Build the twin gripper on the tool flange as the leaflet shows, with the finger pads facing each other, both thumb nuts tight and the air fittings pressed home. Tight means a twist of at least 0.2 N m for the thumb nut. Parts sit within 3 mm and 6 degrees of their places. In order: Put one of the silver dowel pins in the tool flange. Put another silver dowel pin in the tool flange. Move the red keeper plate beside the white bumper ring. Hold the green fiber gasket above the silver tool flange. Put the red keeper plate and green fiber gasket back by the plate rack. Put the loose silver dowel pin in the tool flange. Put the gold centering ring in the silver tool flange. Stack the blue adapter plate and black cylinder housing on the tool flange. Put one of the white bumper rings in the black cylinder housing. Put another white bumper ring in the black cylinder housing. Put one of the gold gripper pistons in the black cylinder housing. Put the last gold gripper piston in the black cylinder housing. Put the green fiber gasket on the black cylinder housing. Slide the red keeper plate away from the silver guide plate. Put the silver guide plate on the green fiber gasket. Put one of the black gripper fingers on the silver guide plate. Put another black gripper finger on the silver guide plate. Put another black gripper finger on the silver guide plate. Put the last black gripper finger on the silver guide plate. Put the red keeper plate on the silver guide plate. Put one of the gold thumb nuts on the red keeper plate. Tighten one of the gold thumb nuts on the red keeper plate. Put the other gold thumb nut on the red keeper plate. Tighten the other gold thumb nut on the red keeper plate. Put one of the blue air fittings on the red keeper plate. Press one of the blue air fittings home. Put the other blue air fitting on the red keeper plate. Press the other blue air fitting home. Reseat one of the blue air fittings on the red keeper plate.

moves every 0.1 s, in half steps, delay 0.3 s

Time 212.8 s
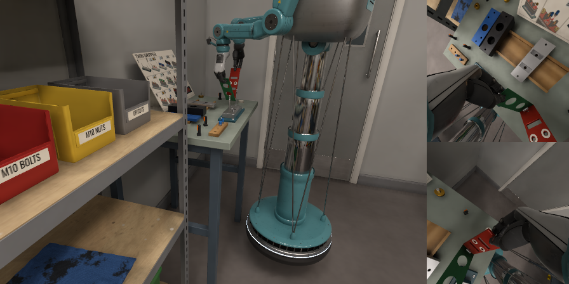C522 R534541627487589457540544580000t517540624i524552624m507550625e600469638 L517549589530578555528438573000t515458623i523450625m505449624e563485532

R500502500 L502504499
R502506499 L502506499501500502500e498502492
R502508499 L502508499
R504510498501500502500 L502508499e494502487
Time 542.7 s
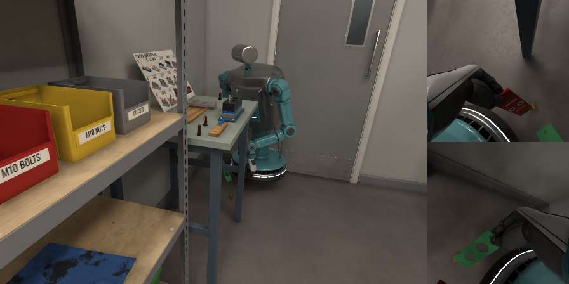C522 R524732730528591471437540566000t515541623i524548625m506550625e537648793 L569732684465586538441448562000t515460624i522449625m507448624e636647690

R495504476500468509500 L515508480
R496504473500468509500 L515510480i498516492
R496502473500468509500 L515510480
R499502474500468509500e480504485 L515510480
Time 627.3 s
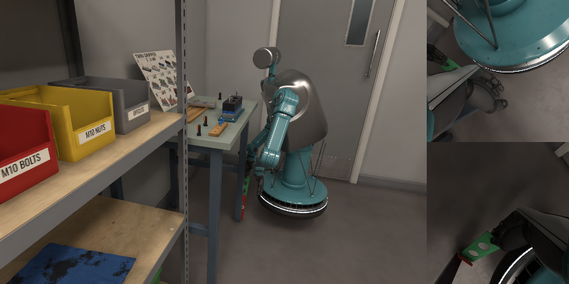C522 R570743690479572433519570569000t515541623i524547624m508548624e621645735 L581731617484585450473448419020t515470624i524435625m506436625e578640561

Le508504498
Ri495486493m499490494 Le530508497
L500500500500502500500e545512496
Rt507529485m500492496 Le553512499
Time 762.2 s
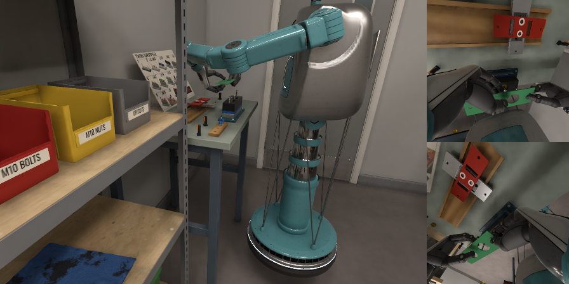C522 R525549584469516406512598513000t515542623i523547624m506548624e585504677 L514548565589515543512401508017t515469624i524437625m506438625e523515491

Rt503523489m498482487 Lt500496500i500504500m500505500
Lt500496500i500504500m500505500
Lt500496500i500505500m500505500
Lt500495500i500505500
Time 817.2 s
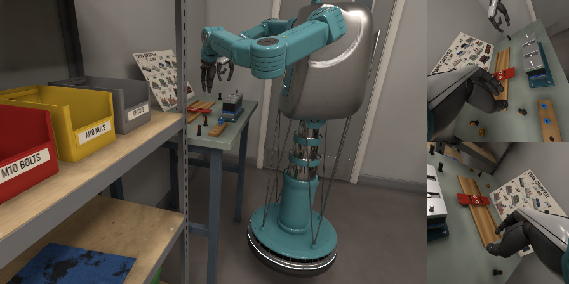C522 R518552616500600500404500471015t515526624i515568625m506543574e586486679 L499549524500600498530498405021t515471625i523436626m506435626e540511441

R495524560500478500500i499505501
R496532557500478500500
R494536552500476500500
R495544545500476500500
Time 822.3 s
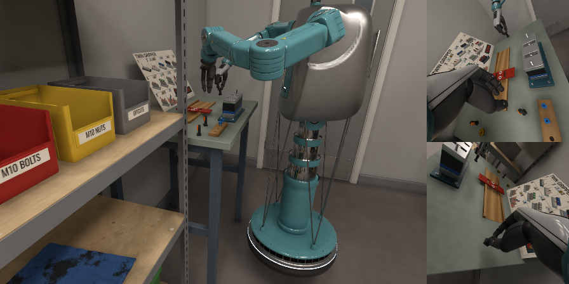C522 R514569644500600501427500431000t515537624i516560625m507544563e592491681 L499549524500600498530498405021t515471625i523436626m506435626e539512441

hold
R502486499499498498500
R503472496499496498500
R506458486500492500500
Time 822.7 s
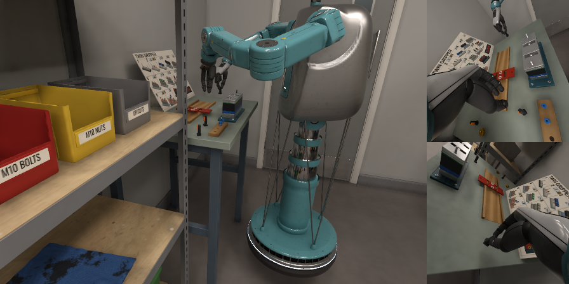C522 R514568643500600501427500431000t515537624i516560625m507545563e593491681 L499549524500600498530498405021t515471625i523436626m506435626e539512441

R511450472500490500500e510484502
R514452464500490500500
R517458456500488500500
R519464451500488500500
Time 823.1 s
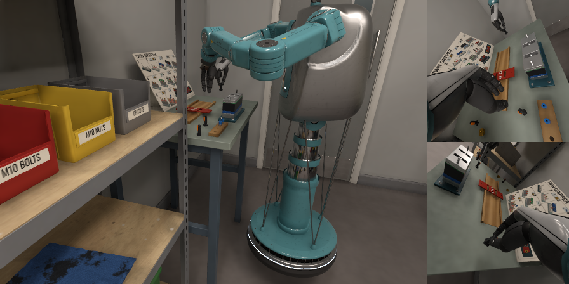C522 R516559640500600501431500428000t515537624i516560625m507545563e595489682 L499549524500600498530498405021t515471625i523436626m506435626e539512441

R520468450500490500500
R521470446497490499500
R520474444497490499500
R519480442500488500500
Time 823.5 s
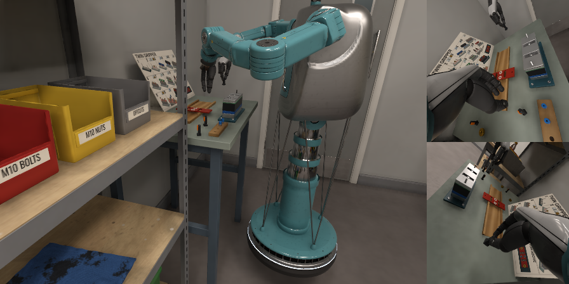C522 R519552632500600501436501423000t515537624i516560625m507545563e595487682 L499549524500600498530498405021t515471625i523436626m506435626e539512441

R519482442500488500500
R519482442497490499500e477482493
R520484439497490499500
R519486438500488500500
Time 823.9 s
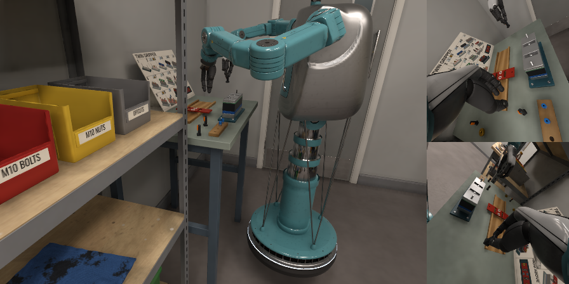C522 R524547619500600501443500418000t515537624i516560625m507545563e593485681 L499549524500600498530498405021t515471625i523436626m506435626e539512441

R517490439500488500500
R515490439500490500500
R514492438498490501500
R514494438498490501500
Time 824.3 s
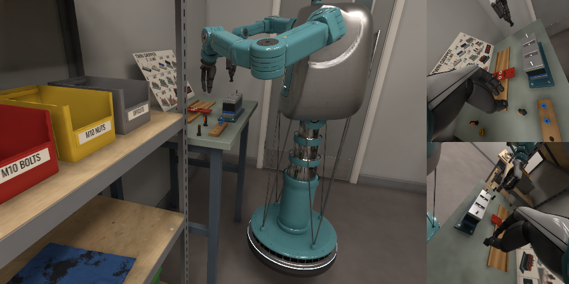C522 R528544606500600500450500413000t515537624i516560625m507545563e588482679 L499549524500600498530498405021t515471625i523436626m506435626e540511441

R513496438499490498500e452480474
R510498438499488498500
R508500438498488501500
R508506438498490501500
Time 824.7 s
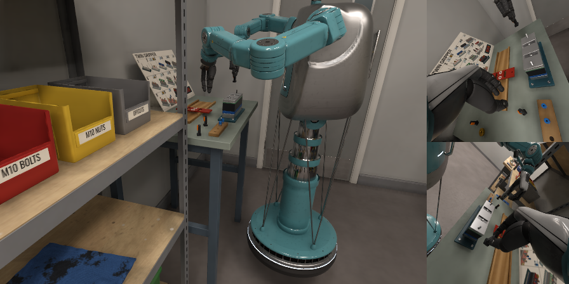C522 R531542593500600500457500410000t515537624i516560625m507545563e579479676 L499549524500600498530498405021t515471625i523436626m506435626e540511441

R506510439500490500500
R503518441500490500500
R499526447498490501500t502507498i501491497e451504459
R499530465498492501500
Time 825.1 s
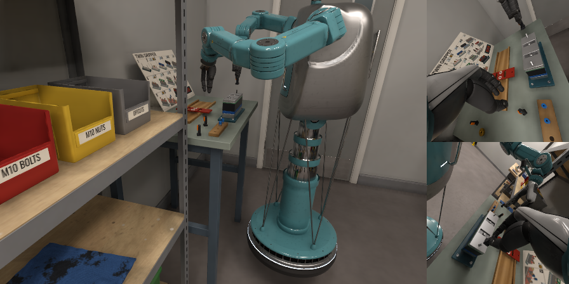C522 R533543578500600500465500406000t515537624i516560625m507545563e564476666 L499549524500600498530498405021t515471625i523436626m506435626e540511441

R497528484500494500500
R499516494
hold
R500500500498500501500
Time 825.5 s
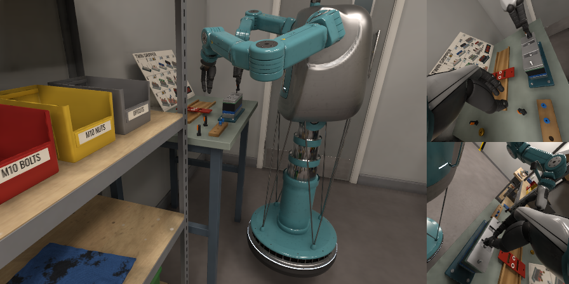C522 R533549570500600500471500404000t516537624i516559625m507545563e557478660 L499549524500600498530498405021t515471625i523436626m506435626e539513441

hold
hold
R503500501501496502500
R503500501502494504500
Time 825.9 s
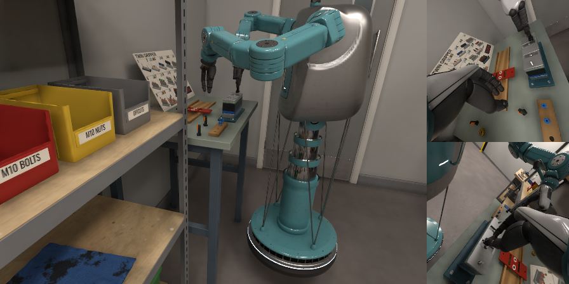C522 R533550569500600499472499404000t516537624i516559625m507545563e556479659 L499549524500600498530498405021t515471625i523436626m506435626e539512441

R503502501502492504500
R503506501502492504500
R503508501502494504500
R503508501502496504500
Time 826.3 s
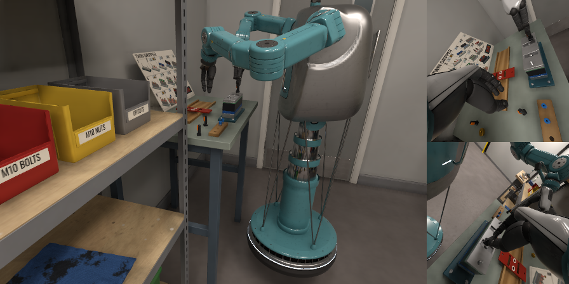C522 R533550569498600500475499403000t516537624i516559625m507545563e556479659 L499549524500600498530498405021t515471625i523436626m506435626e539512441

R500508500501496502500
R500508500
hold
hold
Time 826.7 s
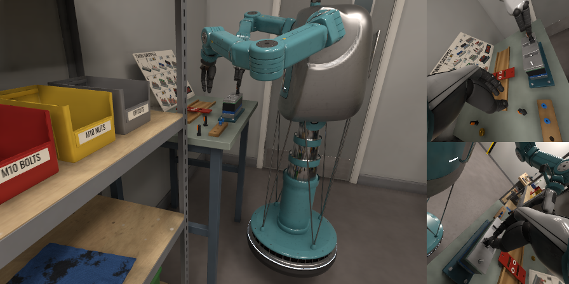C522 R534552569496600501479500402000t516537624i516559625m507545563e555479659 L499549524500600498530498405021t515471625i523436626m506435626e539512441

R500500500t500508497
hold
hold
hold
R499500498
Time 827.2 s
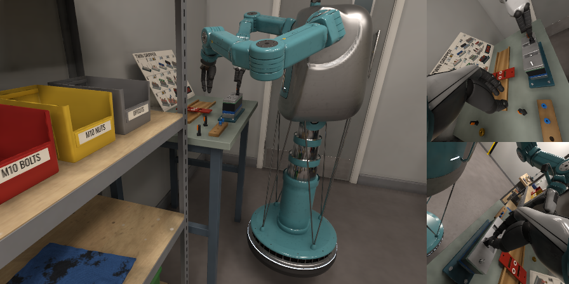C522 R534553569496600501480500402000t516537624i516559625m507545563e555480659 L499549524500600498530498405021t515471625i523436626m506435626e539512441

R499502498
R500504500
R500504500
R500504500
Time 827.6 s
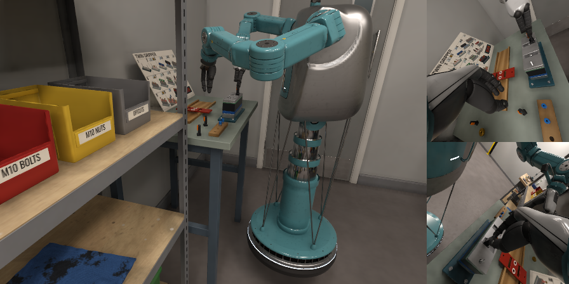C522 R533553569496600501479500402000t516537624i516559625m507545563e555480659 L499549524500600498530498405021t515471625i523436626m506435626e539512441

hold
R500504500
hold
R501504502
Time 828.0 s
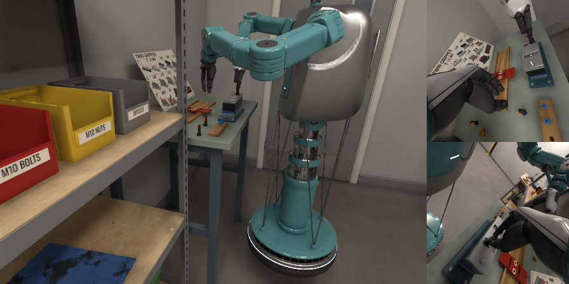C522 R533553569496600501479500402000t516537624i516559625m507545563e555481659 L499549524500600498530498405021t515471625i523436626m506435626e539512441

hold
hold
hold
hold
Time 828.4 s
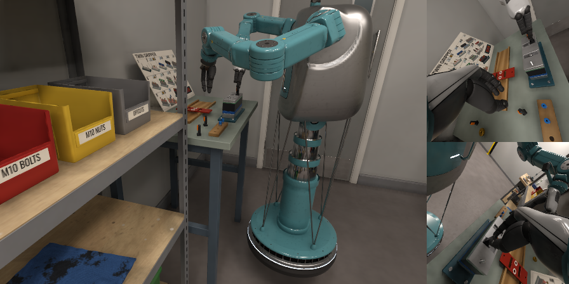C522 R533554569496600501479500402000t516537624i516559625m507545563e555481659 L499549524500600498530498405021t515471625i523436626m506435626e539512441

R501504502
hold
R500504500
hold
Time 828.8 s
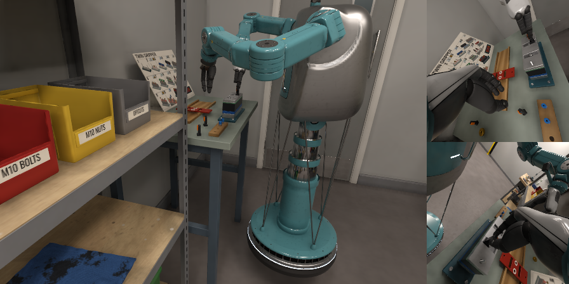C522 R533554569496600501479500402000t516537624i516559625m507545563e555481659 L499549524500600498530498405021t515471625i523436626m506435626e539512441

R498502501
R498502501
R500502500
Rt500507498
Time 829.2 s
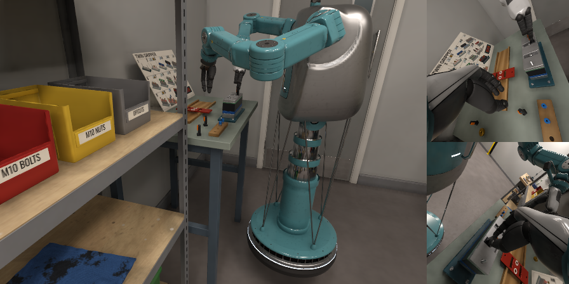C522 R533555569496600501479500402000t516537624i516559625m507545563e555482659 L499549524500600498530498405021t515471625i523436626m506435626e539512441

hold
hold
Rt500504499i501496499
Rt500501500i500501500
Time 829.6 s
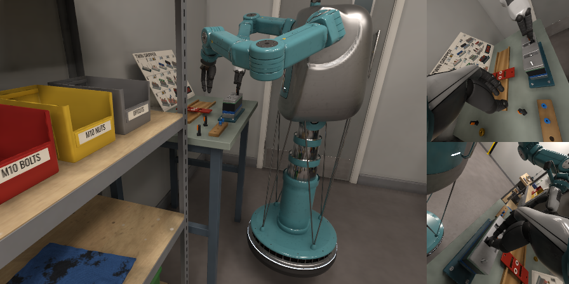C522 R533555569496600501479500402000t516537624i516559625m507545563e555482659 L499549524500600498530498405021t515471625i523436626m506435626e539512441

Rt500499500
Rt500499500i500502500
Rt500498500i500502500
Rt500497500i499503500
Rt500492500i499506500m500499504
Rt500492500
Rm500499508
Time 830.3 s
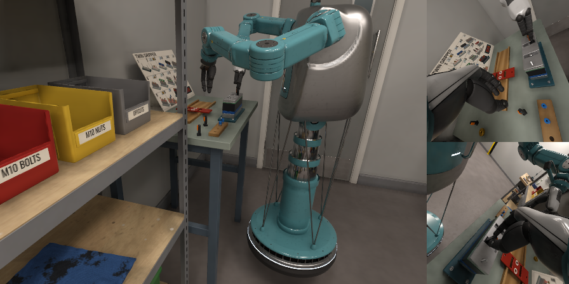C522 R533555569496600501479500402004t516535624i516562625m507545563e555482659 L499549524500600498530498405021t515471625i523436626m506435626e539512441

hold
hold
Rm499501503
R500498500m499500502
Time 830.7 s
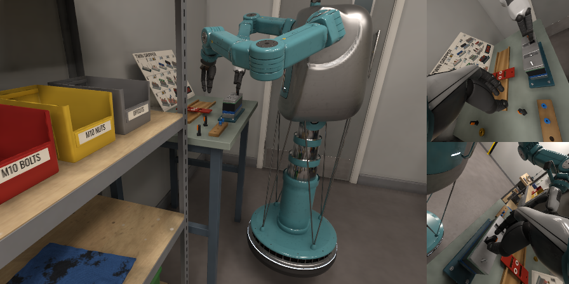C522 R533555569496600501479500402013t515527624i515568625m507543569e555482659 L499549524500600498530498405021t515471625i523436626m506435626e539512441

R500494500m500500502
R500486500m500500502
R500480500
R501476502500504500500
R500476504500510500500
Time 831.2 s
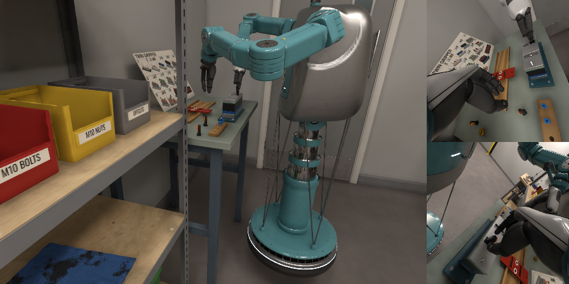C522 R533555569496600501479500402014t515526624i515568625m506543572e555481659 L499549524500600498530498405021t515471625i523436626m506435626e539512441

R498476514499516498500
R498476528499522498500
R497478539499526498500
R495484545499528498500e542492533
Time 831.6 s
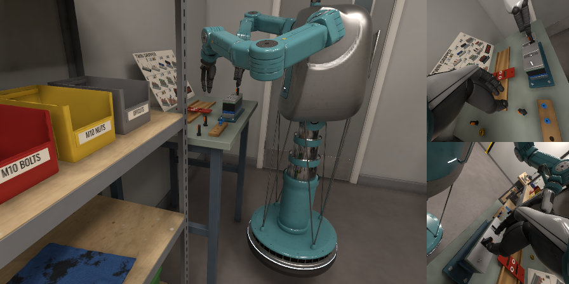C522 R533550570496600501476500403014t515526624i515568625m506543574e556479660 L499549524500600498530498405021t515471625i523436626m506435626e539512441

R495490549499528498500
R495494549499528498500
R497498548499528498500
R495498549499528498500
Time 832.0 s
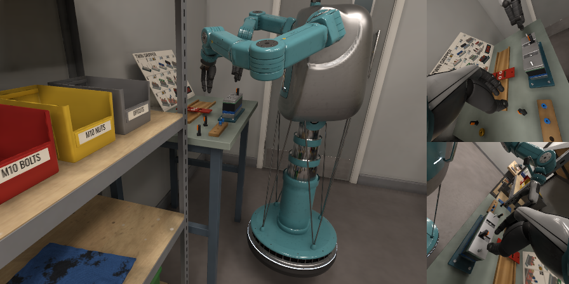C522 R532545579497600500456499410014t515526624i515568625m506543574e566477668 L499548524500600498530498405021t515471625i523436626m506435626e540511441

R495500549499528498500
R495500549499528498500
R497502544499524498500
R497502535499518498500
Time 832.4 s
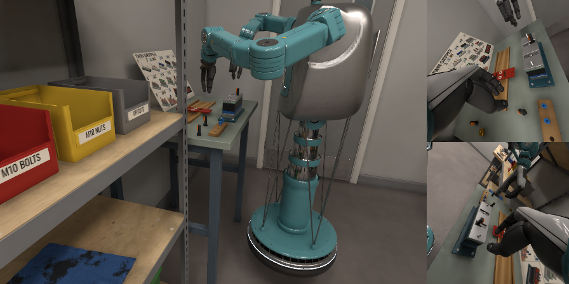C522 R531544590499600500438499422014t515526624i515568625m506543574e576480675 L499549524500600498530498405021t515471625i523436626m506435626e540512441

R499502521501512497500
R500500509502506499500
hold
hold
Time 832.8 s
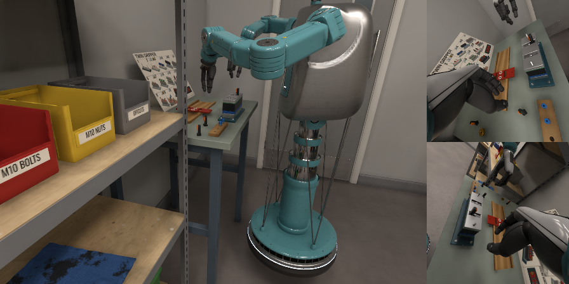C522 R531544598500600499427499432014t515526624i515568625m506543574e583482678 L499549524500600498530498405021t515471625i523436626m506435626e540512441

hold
Lt500501500i500497500m500501499
Lt500510502i500487503m499508494
Lt500524502i498473502m499519477
Lt500535499i496466499m500520461
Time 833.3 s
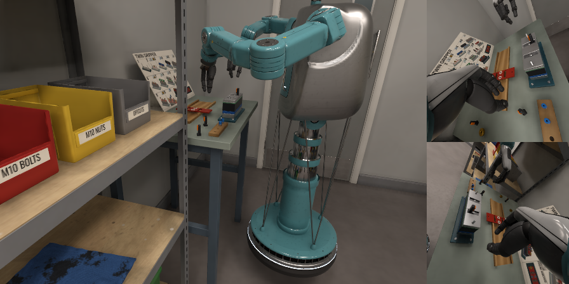C522 R531544599500600499425500434014t515526624i515568625m506543574e583482678 L499549524500600498530498405021t515471625i523436626m506435626e540512441

Lt500532497i492471496m501512462
Lm501504474
hold
Lm500501494
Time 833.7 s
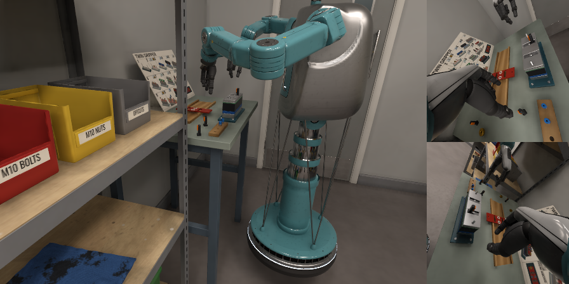C522 R531544599500600499425500434014t515526624i515568625m506543574e583482678 L499549524500600498530498405059t515503625i520401626m506457589e540512441

Lm500499496
Lm500499497
hold
hold
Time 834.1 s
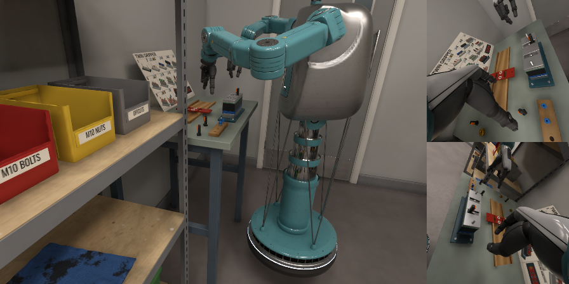C522 R531544599500600499425500434014t515526624i515568625m506543574e583482678 L499549524500600498530498405070t515512623i516396624m506457577e540512441

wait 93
L499506498t500495501i499502500
L497516495t500490501i499508501
L497526490t500485501i500512501
L497532488t500487500i500509499
L497534490t500489500i500505499
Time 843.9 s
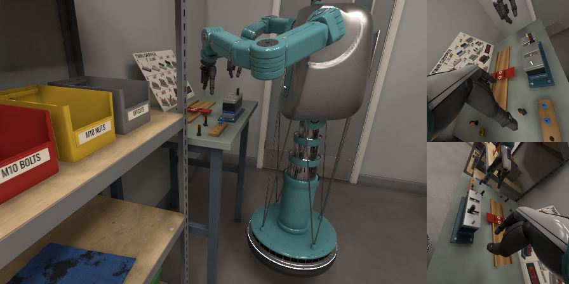C522 R531544599500600499425500434014t515526624i515568625m506543574e583482678 L499550524500600498530498405067t515509624i515399625m506456575e540512441

L497534490503502501500t500488500i500506499
L497534490t500486500i500510500
L498536492t500488500i500511500
L497536493t500490500i500511500
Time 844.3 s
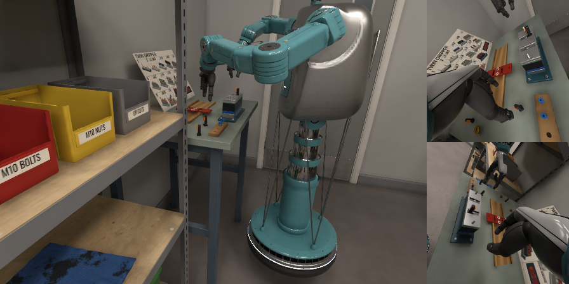C522 R531544599500600499425500434014t515526624i515568625m506543574e583482678 L498556522500600498530499404046t515494624i515410626m506456575e542514440

L497534495t500492500i500512500
L500534496503500501500t500502500i500502500
L501534497t501496499i501507499m500500498
L498528496t500498500i500505500m501500500
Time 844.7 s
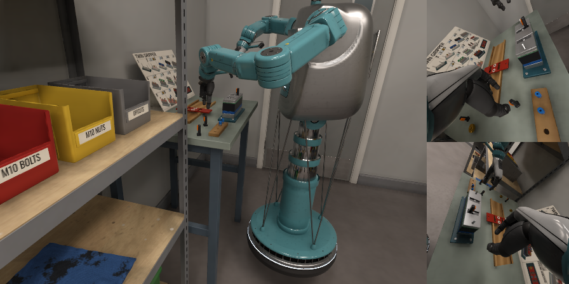C522 R531544599500600499425500434014t515526624i515568625m506543574e583482678 L497564520500600499529499404025t515480624i515423626m506456575e544517439

L500520500m500500501
L500510500t500500501i499500500m500500501
Lt500496499i500504499m500500499
Lt500498500i500501500m500500499
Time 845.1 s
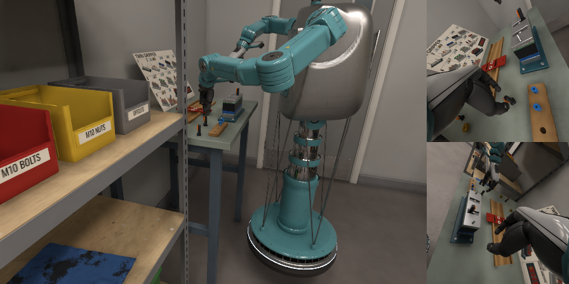C522 R531544599500600499425500434014t515526624i515568625m506543574e583482678 L497571520500600501529501404018t515476624i515431626m507456574e546520439

Lt500496499i500504499
Lt501494499i501507499m500500498
L499504503499500498500t500501500i500499500m500500501
L498508505
L498514505501500497500t499503501
L501518502
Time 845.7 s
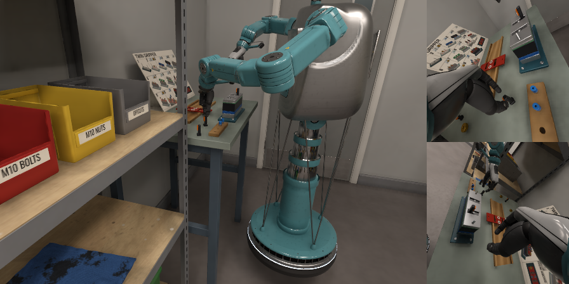C522 R531544599500600499425500434014t515526624i515568625m506543574e583482678 L497572520499600501529501404012t515472624i515435625m506456573e546520439

L502518499
L500516500
L500510500
hold
